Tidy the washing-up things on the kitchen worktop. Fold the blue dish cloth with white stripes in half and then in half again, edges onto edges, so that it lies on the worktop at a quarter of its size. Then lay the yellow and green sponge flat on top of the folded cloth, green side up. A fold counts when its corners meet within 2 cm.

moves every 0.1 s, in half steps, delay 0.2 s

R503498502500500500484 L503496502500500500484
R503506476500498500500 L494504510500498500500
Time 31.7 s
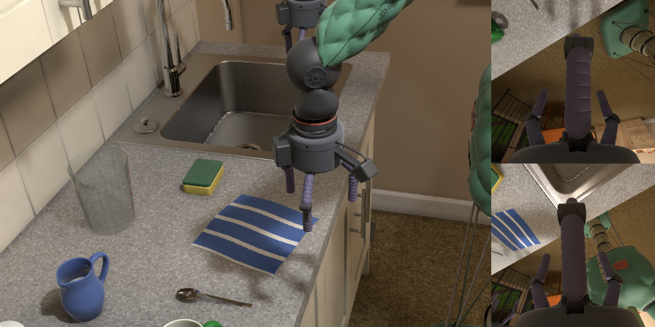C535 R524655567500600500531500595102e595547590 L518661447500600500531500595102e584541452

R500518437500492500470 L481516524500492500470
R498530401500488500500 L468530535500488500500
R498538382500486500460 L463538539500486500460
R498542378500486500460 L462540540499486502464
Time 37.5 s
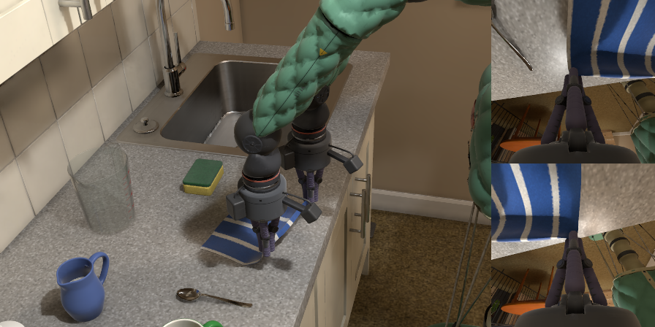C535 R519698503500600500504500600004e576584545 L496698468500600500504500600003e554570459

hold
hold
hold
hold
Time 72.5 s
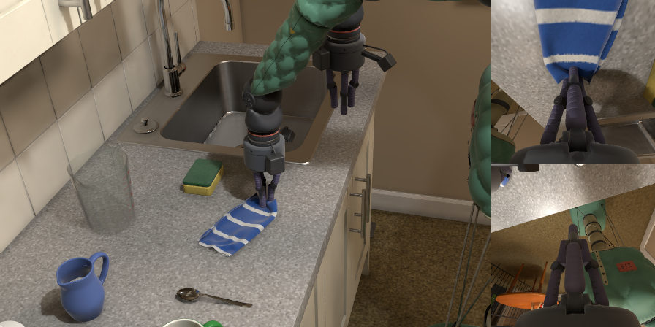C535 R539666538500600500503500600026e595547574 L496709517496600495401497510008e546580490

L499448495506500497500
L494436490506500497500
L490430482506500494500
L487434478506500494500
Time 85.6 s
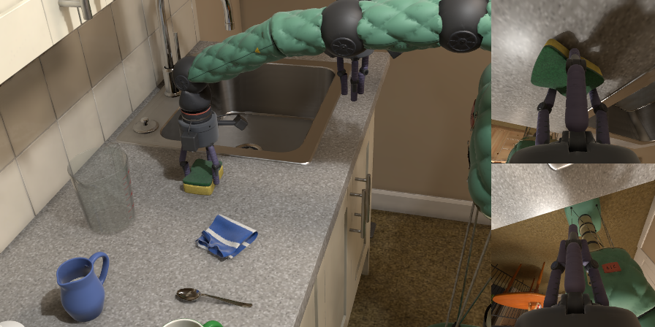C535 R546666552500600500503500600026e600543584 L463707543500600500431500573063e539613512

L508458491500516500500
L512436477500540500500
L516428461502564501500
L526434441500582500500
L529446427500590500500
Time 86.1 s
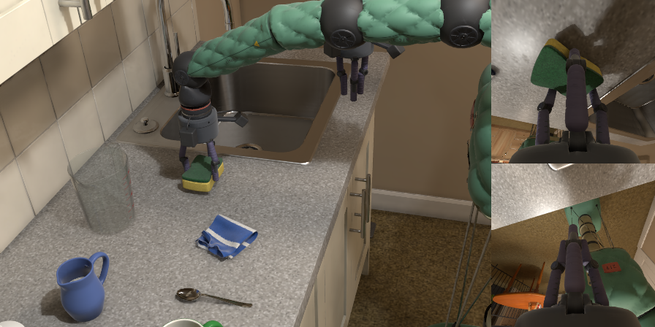C535 R546666552500600500503500600026e600543584 L463703542500600499438500578064e538607510

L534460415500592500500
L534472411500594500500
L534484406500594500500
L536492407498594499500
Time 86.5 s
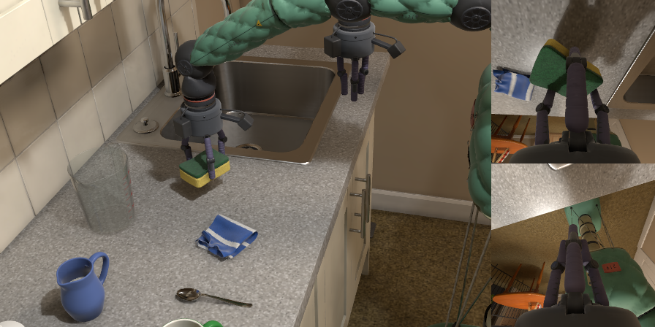C535 R546666551500600500503500600026e600543584 L467694531499600500481500598067e540592501

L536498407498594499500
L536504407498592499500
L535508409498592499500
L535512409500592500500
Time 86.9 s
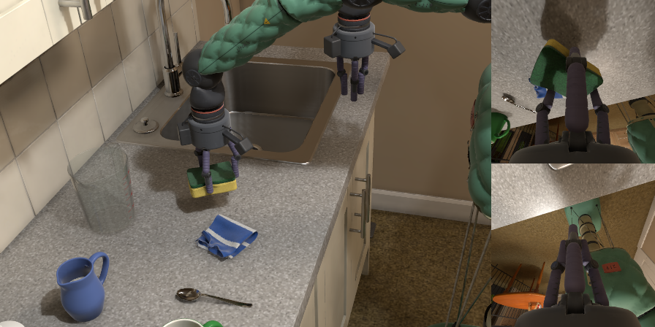C535 R546666551500600500503500600026e600544584 L472692518499600500527500596068e542583490

L535516409500594500500
L534518415500590500500
L524514440500564500500
hold
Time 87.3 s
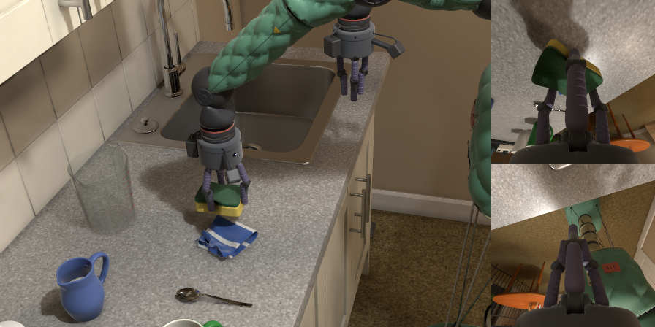C535 R546666551500600500503500600026e600544584 L478695500500600500577500564063e544579480

hold
hold
R503498502 L504496500
hold
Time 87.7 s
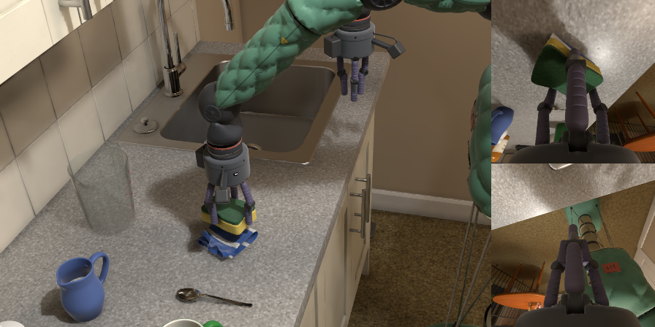C535 R546666551500600500503500600025e600544584 L481697493500600501591500541063e545578475

L503502499
L499516497
L494526494
L491526488
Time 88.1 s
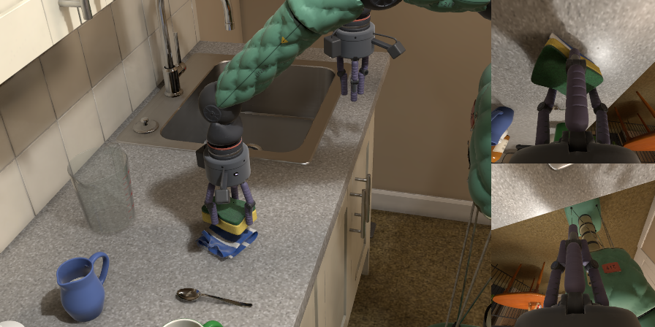C535 R546666551500600500503500600025e600544584 L481697493500600500591500541063e545578475

L486520480499502502500
L485514475
L485512475
L489516479
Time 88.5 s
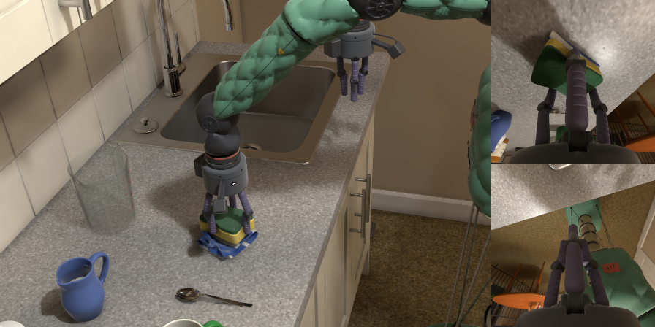C535 R546666551500600500503500600025e600544584 L479702491500600500591500541063e543583474

L494514487
L497508494
hold
hold
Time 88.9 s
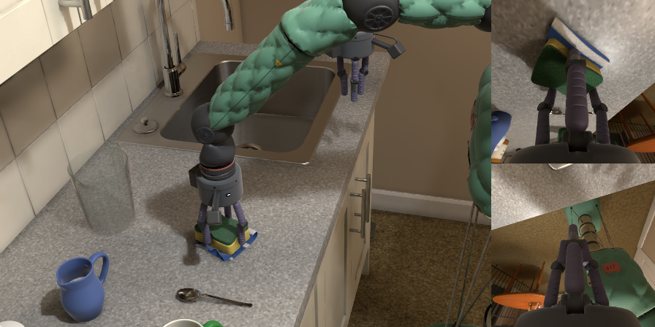C535 R546666551500600500503500600025e600544584 L477705487500600500592500540063e542586473

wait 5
L502496501500500500525
hold
hold
hold
hold
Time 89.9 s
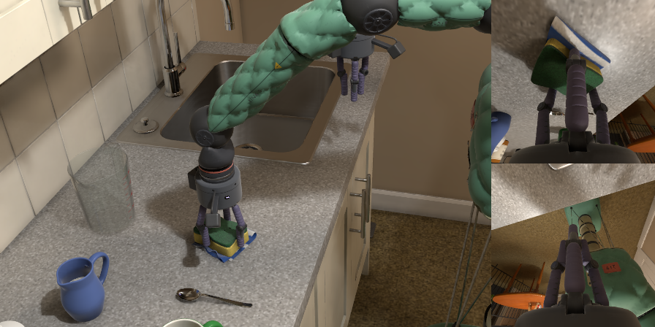C535 R546666551500600500503500600025e600544584 L476705487500600500592500540063e542587473

hold
hold
hold
L503482502
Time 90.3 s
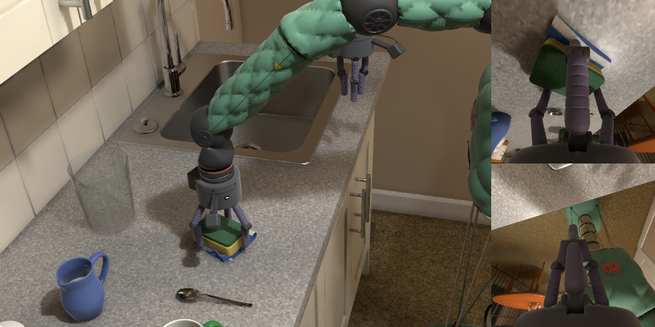C535 R546666551500600500503500600026e600544584 L476705487500600500592500540088e542587473

L504456500
L505428496
L507406488
L510398478
L514396464
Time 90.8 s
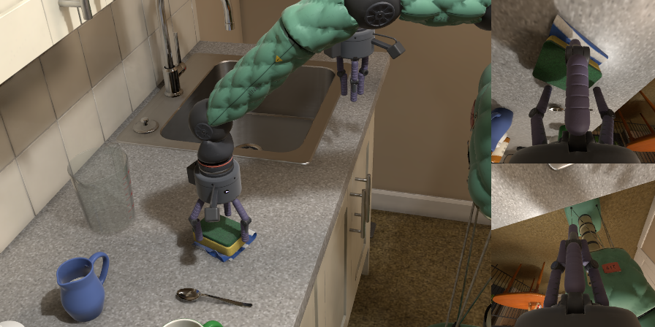C535 R546666551500600500503500600026e600544584 L476700487500600500592500540088e543583473

L518404450
L524414433
L523436437
L517460459
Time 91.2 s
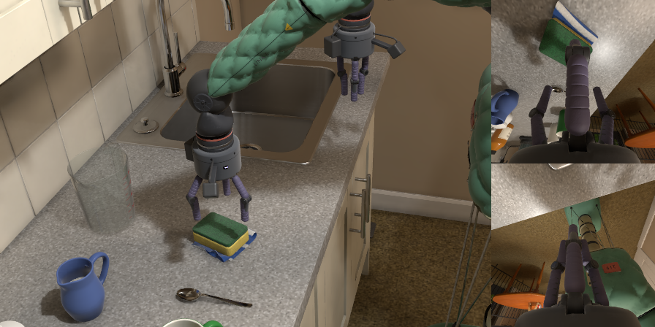C535 R546666551500600500503500600025e600544584 L478684481499600500592501540088e549572469

hold
hold
hold
hold
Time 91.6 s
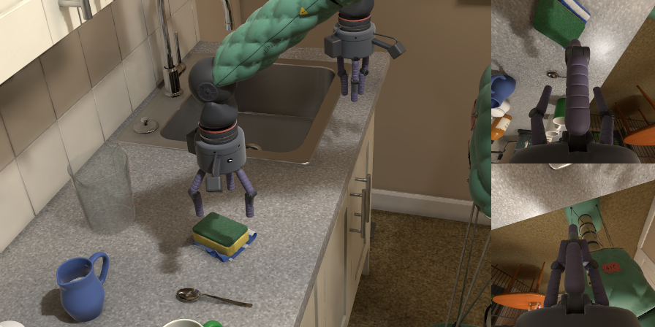C535 R546666551500600500503500600025e600544584 L480677473499600500592500540088e553566465

hold
hold
hold
hold
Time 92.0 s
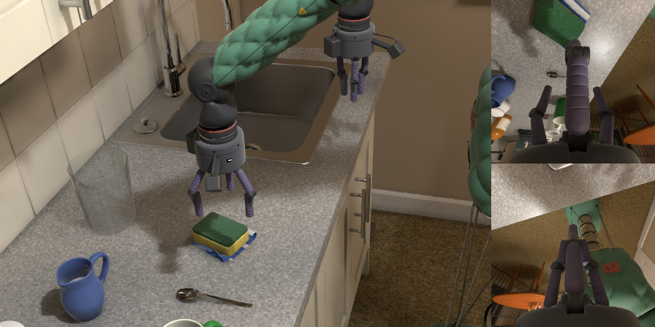C535 R546666551500600500503500600025e600544584 L480677473500600500592500540088e553566465

hold
hold
hold
hold
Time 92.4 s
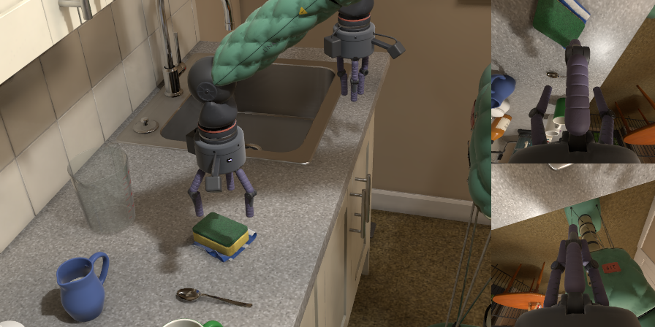C535 R546666551500600500503500600026e600544584 L480677473500600500592500540088e553566465

hold
hold
hold
hold
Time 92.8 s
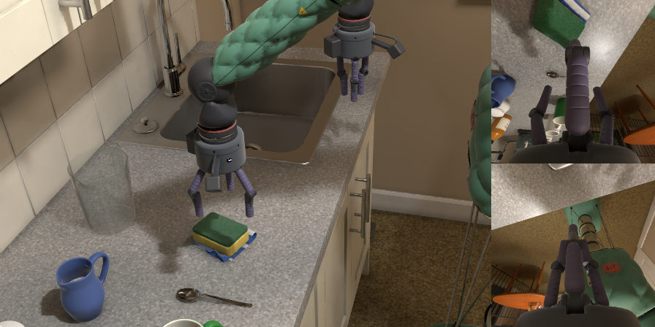C535 R546666551500600500503500600026e600544584 L480677473500600500592500540088e553566465

done
